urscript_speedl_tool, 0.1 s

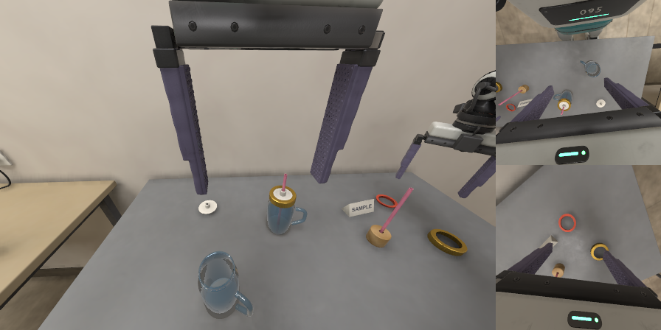R 534 307 381, 0 100 0, 79 0 -61, 128. L 18 112 153, 0 100 0, -99 0 -14, 127. Base. Camera 463, 0 54 84, 100 0 0

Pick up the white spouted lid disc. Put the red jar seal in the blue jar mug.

speedl(in_tool([0.027, -0.025, 0.024, 0.00, 0.00, 0.04]), a=5) # right
rq_move(10) # right
speedl(in_tool([-0.122, 0.055, 0.043, 0.00, 0.00, -0.21]), a=5) # left
rq_move(13) # left
set_base([0.000, 0.000, 0.00])
